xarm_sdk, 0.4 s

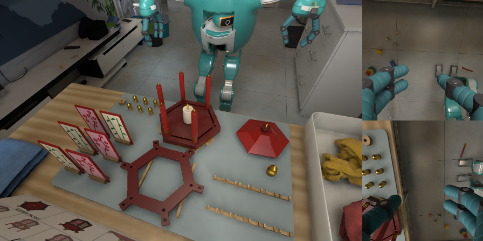R 550 -179 1018, 0 0 -100, -100 2 0, 59, tips 0 -39 145, 12 38 147, -12 38 147. L 438 344 1002, 0 0 -100, 1 -100 0, 40, tips 0 29 145, 12 -28 147, -12 -28 147. Base. Camera 1210 192 1340, -62 -27 -74, -33 94 -7
right.set_servo_cartesian([550.4, -178.6, 1017.8, 179.8, -0.2, -91.0])
right.set_gripper_position(400)
right.move_thumb(0.0, -38.7, 145.2)
right.move_index(11.5, 38.0, 146.9)
right.move_middle(-11.5, 37.5, 146.6)
left.set_servo_cartesian([438.5, 343.9, 1002.5, 179.8, 0.0, 0.3])
left.set_gripper_position(271)
left.move_thumb(0.0, 29.2, 145.3)
left.move_index(11.5, -27.8, 147.0)
left.move_middle(-11.5, -28.2, 146.8)
base.move(0.0, 0.0, 0.0)

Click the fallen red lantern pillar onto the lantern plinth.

right.set_servo_cartesian([527.5, -202.8, 992.2, 179.9, -0.2, -106.2])
right.set_gripper_position(224)
right.move_thumb(0.0, -20.4, 142.4)
right.move_index(11.5, 22.1, 145.1)
right.move_middle(-11.5, 21.6, 144.8)
left.set_servo_cartesian([438.5, 343.6, 1002.5, 179.8, -0.1, 0.3])
left.set_gripper_position(270)
left.move_thumb(0.0, 28.6, 145.2)
left.move_index(11.5, -27.9, 146.9)
left.move_middle(-11.5, -28.3, 146.7)
base.move(0.2, 0.0, 0.0)
